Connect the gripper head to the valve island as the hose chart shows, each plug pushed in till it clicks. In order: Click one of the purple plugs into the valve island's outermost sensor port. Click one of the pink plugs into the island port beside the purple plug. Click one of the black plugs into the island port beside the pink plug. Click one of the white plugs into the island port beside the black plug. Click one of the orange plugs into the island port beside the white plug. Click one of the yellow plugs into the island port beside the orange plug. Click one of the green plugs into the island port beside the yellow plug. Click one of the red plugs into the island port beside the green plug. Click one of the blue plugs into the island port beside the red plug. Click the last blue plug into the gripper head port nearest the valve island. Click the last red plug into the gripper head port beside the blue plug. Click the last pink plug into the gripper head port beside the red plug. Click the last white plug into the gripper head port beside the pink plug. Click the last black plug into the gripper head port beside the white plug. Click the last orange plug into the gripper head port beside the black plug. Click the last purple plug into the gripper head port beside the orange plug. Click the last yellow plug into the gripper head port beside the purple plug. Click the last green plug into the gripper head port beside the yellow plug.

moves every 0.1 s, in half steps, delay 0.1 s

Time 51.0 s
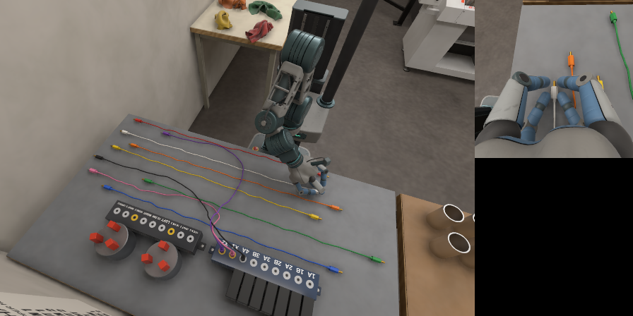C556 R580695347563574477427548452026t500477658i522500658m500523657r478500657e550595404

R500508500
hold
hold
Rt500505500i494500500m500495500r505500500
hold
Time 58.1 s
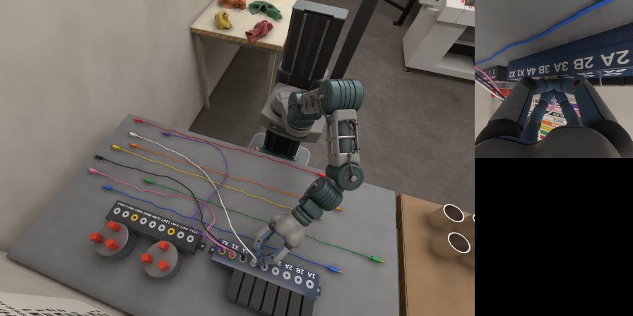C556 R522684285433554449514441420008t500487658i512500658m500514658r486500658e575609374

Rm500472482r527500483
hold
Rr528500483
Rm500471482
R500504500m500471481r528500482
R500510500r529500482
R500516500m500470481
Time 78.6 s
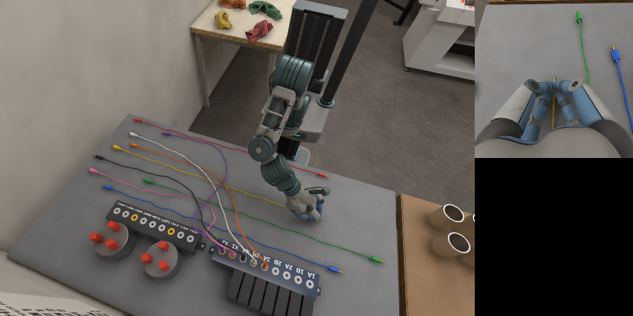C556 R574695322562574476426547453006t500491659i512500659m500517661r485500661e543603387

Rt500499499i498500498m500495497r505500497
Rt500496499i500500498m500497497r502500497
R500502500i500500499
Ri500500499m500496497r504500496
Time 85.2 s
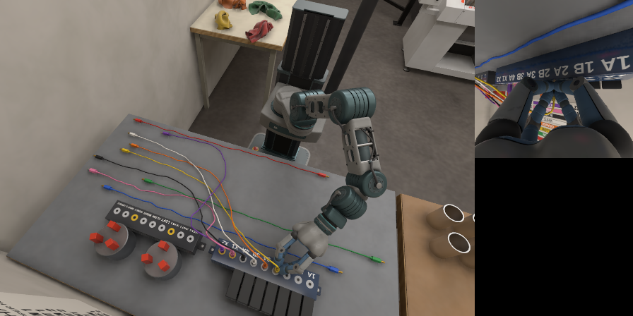C556 R538685280435556449512442420006t500489657i511500657m500514658r486500658e583614370

R500522500526500472500m500468478r531500479
R498518500534500462500
R500514500536498459500m500467477r531500478
R502510502529498466500r532500478
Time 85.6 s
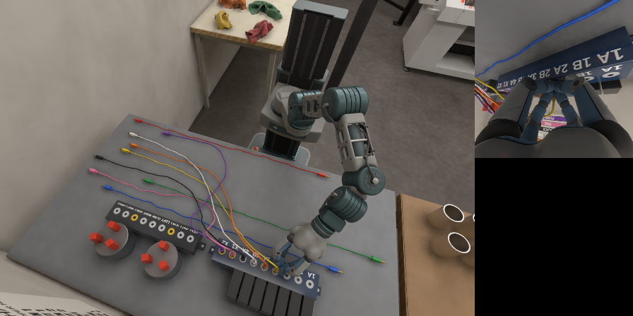C556 R537685280450577461501456410006t500489657i511500657m500515659r486500658e576614370

R504508503517498480500t500502501i498500501m500475486r523500486
R506506503509500491500t500504500i495500500m500491496r508500496
R505504505t500505500m500495498r504500498
R503500505t500503498i495500497m500492496r508500496
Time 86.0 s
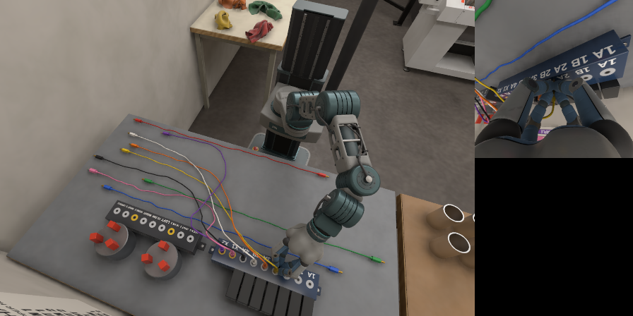C556 R538685280456584467497462408007t500490658i510500659m500516659r484500659e573615369

R504498503t500510493i484500490m500480489r519500490
Rt500519488i473500481m500470481r529500482
Rt500521487i469500478m500470480r530500480
R498500502i470500479
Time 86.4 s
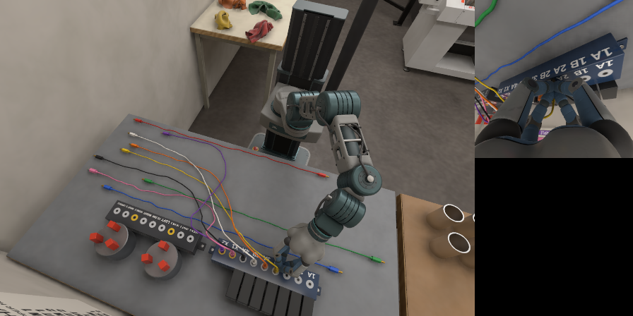C556 R539685280457584468497463407000t500491657i509500657m500510657r490500656e574615369

Rr528500481
hold
Rt500519489i472500481m500473482r526500483
Rt500510494i483500489m500484490r515500490
R504496503t500496499i501500497m500501498r499500498
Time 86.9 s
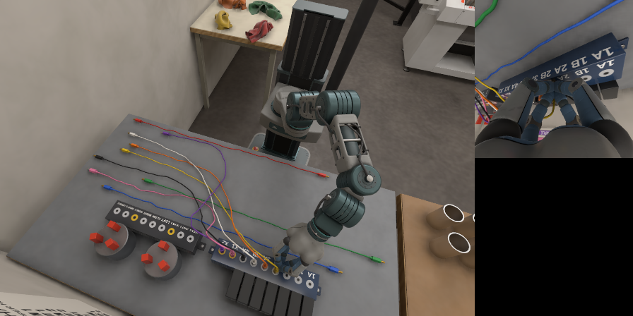C556 R538685280457584468497463407000t500491657i509500658m500510657r490500657e573615369

R507490505t500490500i510500500m500509501r491500501
R516482516t500489500i511500500m500510500r490500501
R529474535t500490501i511500501m500511501r489500501
R547468555
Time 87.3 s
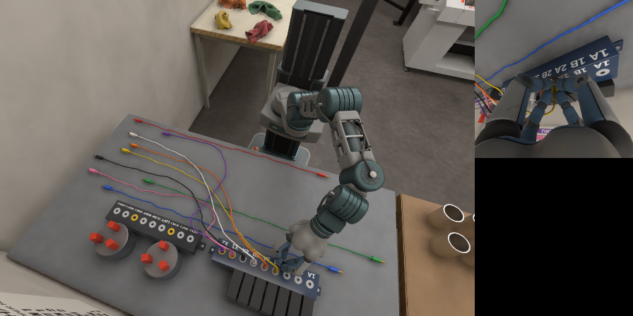C556 R542681284457584467497463407021t500479657i520500657m500520657r480500657e575611373

R569462571m500503500r497500500
R588460575i501500500m500501500
R603462570
R611470557502502498500t500501500i499500500
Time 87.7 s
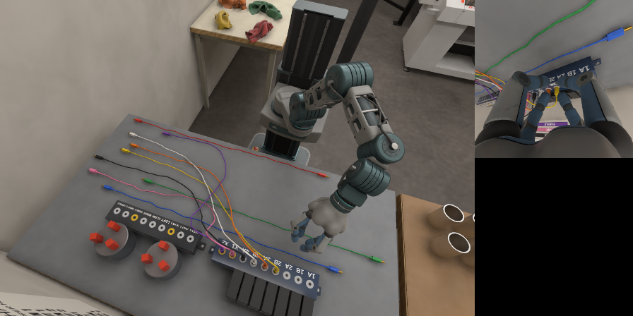C556 R559673299457584467498462407027t500477657i523500658m500523657r477500657e583602386

R610480538503504494500
R606488523505510482500
R603494511507524467500
R597498502509532453500
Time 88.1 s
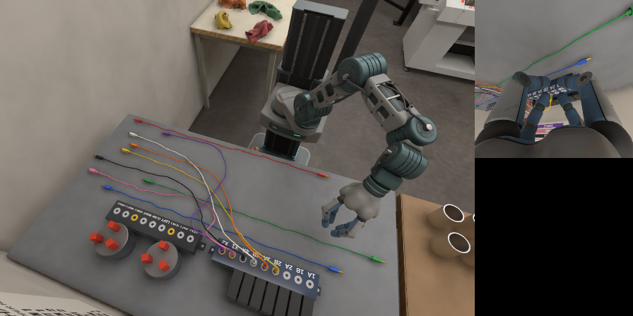C556 R582670305466590472485465407026t500478657i522500658m500523657r477500657e592602389

R586504492510536445500m500499500
R573506486511536441500
R561508483508536443500e431504476
R553510483508534445500e416510468
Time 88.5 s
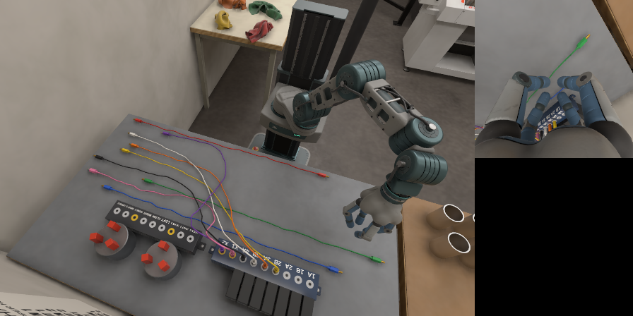C556 R599672302496598482452483414025t500478657i522500658m500522657r477500657e586604384

R549512481508536443500e416520455
R548518477509538437500
R546524472510538433500
R543532468510540429500
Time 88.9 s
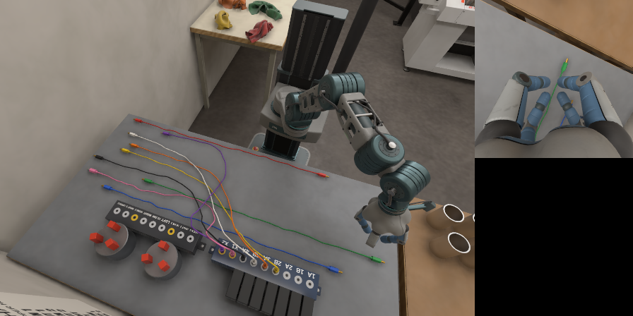C556 R611675298531594484429512431025t500478657i522500658m500522657r477500657e573609375

R534534462510538433500
R522536461508534443500
R512534461506524458500
R501530466503514476500
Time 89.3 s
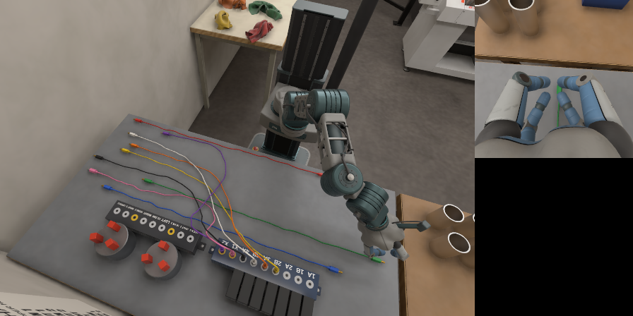C556 R618682290560577478425544450025t500478657i522500658m500522657r477500657e565616367

R496522473
hold
hold
hold
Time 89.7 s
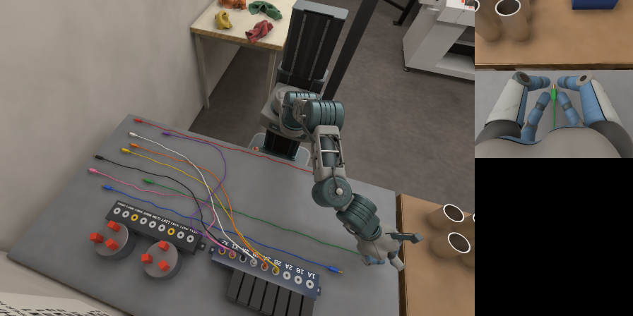C556 R618685286563575477426547452025t500478657i522500658m500522657r477500657e564620364

R498502500
hold
R500516500
R500532500500498500500
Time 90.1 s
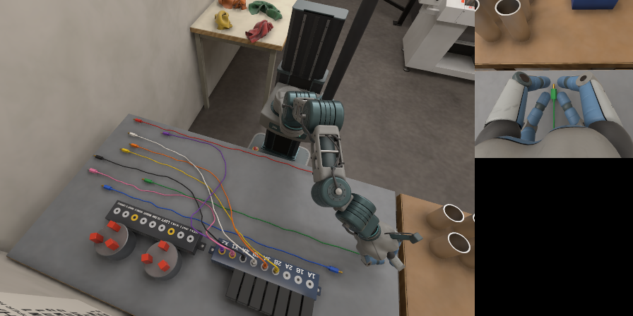C556 R617686286563574477426547452025t500478657i522500658m500522657r477500657e564620364

R500542500
R498542500
R500536502
R500526500498500500500
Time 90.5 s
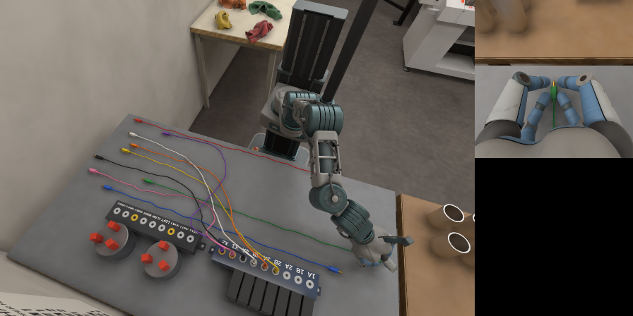C556 R617694286563574478427547451025t500478657i522500658m500522657r477500657e564622363

R500514500
hold
hold
Rt500505500i495500500m500496500r504500500
hold
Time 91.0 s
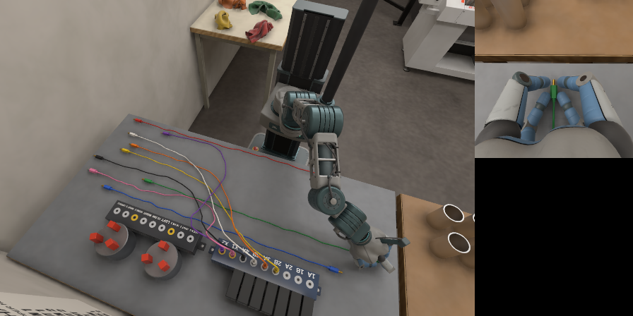C556 R617696286563574477427547451025t500478657i522500658m500522657r477500657e564623362

Rt500505500i495500500m500495500r504500500
Rt500505500i495500500m500495500r505500500
Rt500505500i495500500m500494500r505500500
Rt500505500i495500500m500494500r506500500
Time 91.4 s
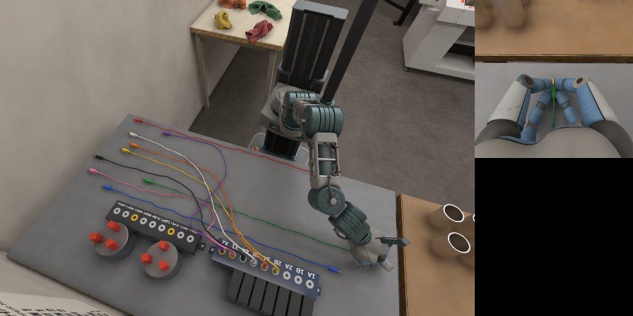C556 R617696286563574477427547451014t500486658i515500658m500519659r480500659e564622362

Rt500505500i495500500m500492499r508500499
Rt500505500i494500500m500491498r509500498
Rt500506500i494500500m500490498r510500498
Ri494500499m500489497r511500497
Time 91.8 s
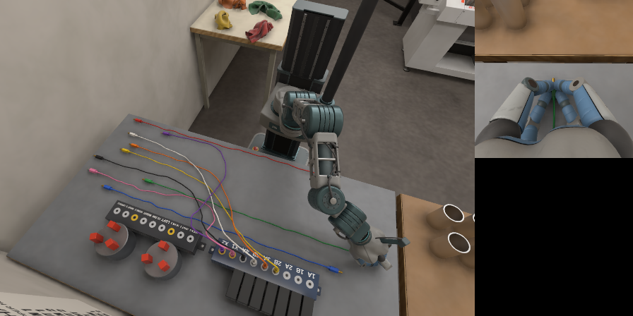C556 R617696286563574477427547451008t500490659i511500659m500517661r482500660e564622362

Rm500488497r512500497
R502502500t500505498m500491496r509500496
R502500500t500507497i491500496m500488494r512500494
Rt500505497i493500496m500489494r511500494
Rt500500498i498500497m500492496r508500496
Rt500497498i502500498m500497498r504500498
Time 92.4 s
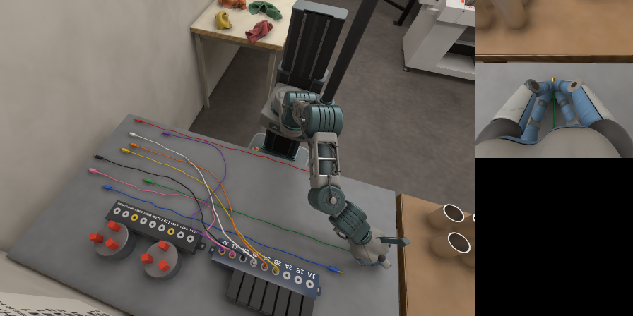C556 R617695286563574477427547451004t500491659i511500659m500514660r485500659e564622363

Rt500497498
Rt500498499m500497497
Rm500496497r505500497
R500496500m500496497r506500497
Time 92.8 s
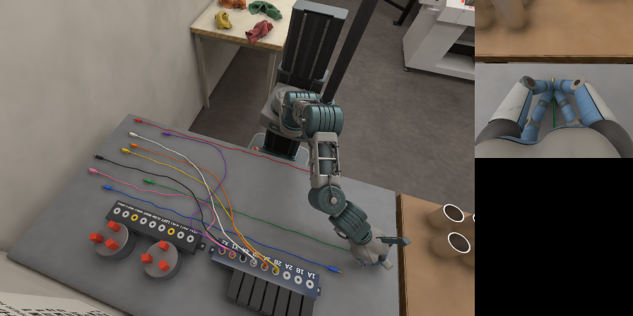C556 R617695286563574477427547451008t500487657i513500658m500515659r485500659e564622363

R498490500m500495497r506500497
R498478500m500494497r507500497
R496470499t500501500i499500499m500493496r507500496
R496464501i499500500r508500496
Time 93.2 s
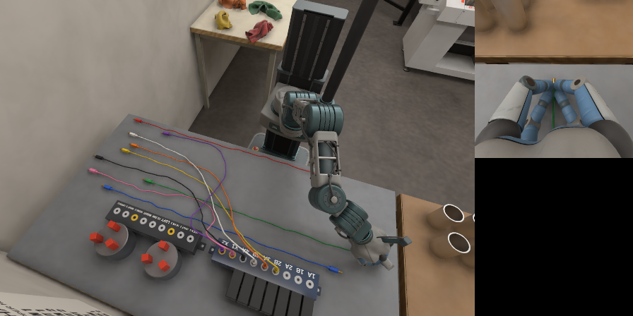C556 R617692286563574477427547451009t500487657i513500658m500515659r485500659e564621363

R496466501i499500500m500492496
R500476502m500491496r509500496
R500490500m500490496
Rr510500495
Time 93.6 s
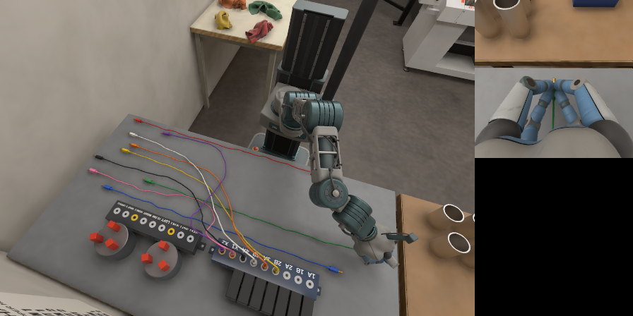C556 R617687287563574477427547451008t500488657i513500658m500516658r485500658e563620364

Rm500489495
Rm500489495r511500495
R498498500m500488495r512500495
R484486498499496508500m500488494r512500494
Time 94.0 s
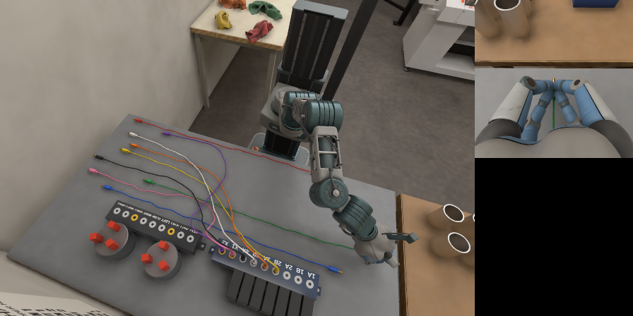C556 R616687287563574477427547451008t500488657i513500658m500515659r485500659e563620364

R466474495497492520500m500487494r513500494
R446466494495486534500
R436466493493480546500m500486493r514500493
R430468492492476553500
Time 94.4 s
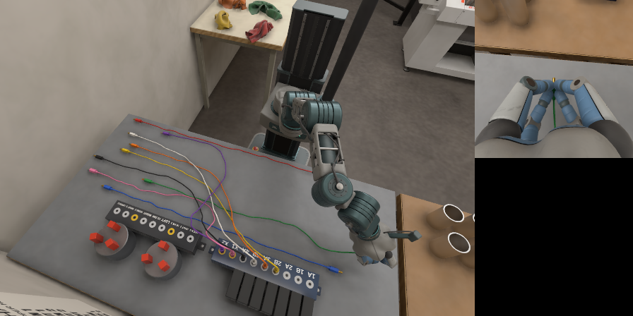C556 R608682286551584479424533444008t500488657i513500658m500515659r485500659e563620364

R433472490490476555500m500485492r515500492e526498502
R439478491490478553500e549464525
R444480494493478551500m500484492
R444482494493480551500r516500492
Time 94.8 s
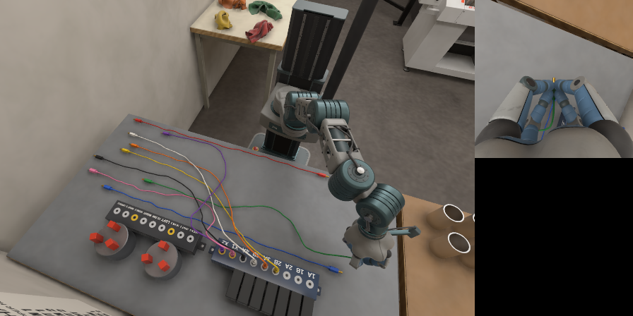C556 R592676283517596479430497429007t500488657i513500658m500515659r485500659e570617366

R442486494493480549500m500484491r516500491
R442488496493480551500m500483491r517500491
R442492496490480553500
R441496500490480555500r518500490
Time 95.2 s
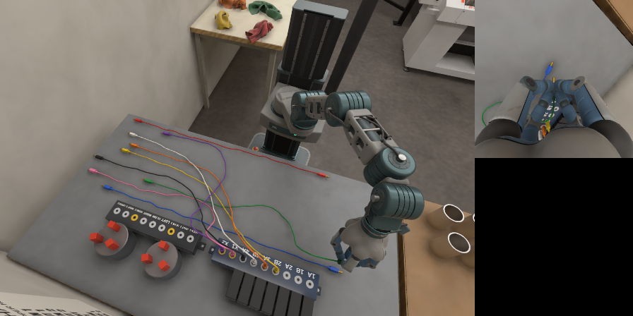C556 R581674281492596475444475421007t500488657i513500658m500514658r486500659e581616369

R437500503491480559500m500482490
R433502502491478561500
R431506500491478561500m500482490r519500490
R428506496491478559500r519500489
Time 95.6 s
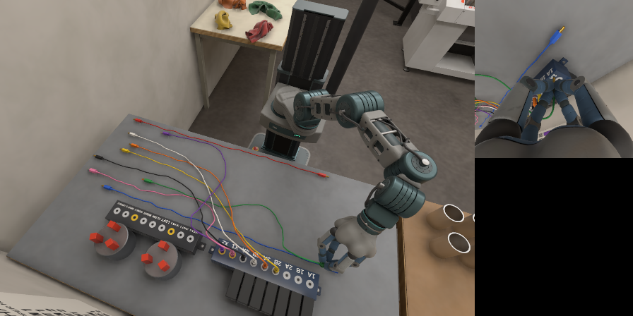C556 R565673280457583463476450417007t500488657i513500658m500514658r486500659e591615371

R430512492492478557500m500481489r520500489
R434520492492478553500
R444524494492484539500r521500488
R455526491495490523500m500480489
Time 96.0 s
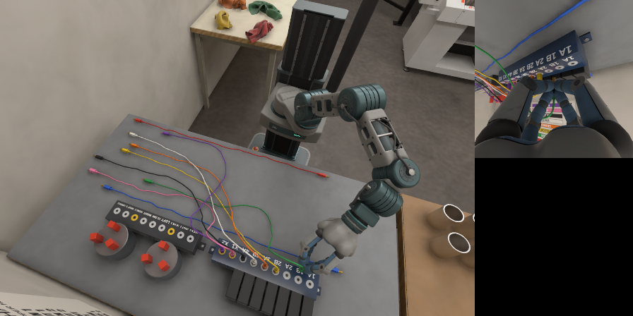C556 R551676278438562451507443418007t500488657i513500658m500514658r486500659e591613373

R469528491498496512500m500480488
R480526495m500479488r522500487
hold
R496506499r523500487
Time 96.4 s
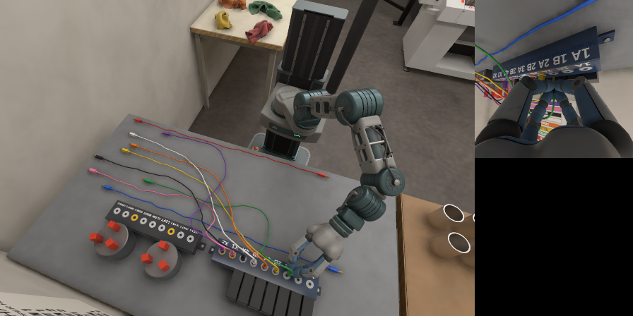C556 R546681277436558450511443419007t500488657i513500658m500514658r486500659e589615371

Rm500478487
Rr523500486
R500498500r524500486
R500500500498500502500m500477486r524500485
R500504500495498509500r525500485
